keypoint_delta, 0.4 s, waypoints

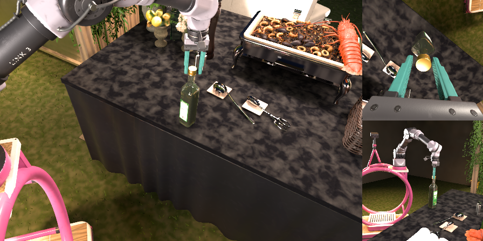R 78 602 799, 0 100 0, -100 0 -2, 41. Camera 890, 4 74 67, 100 -6 0

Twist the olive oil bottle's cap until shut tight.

R499509501501499499501500500
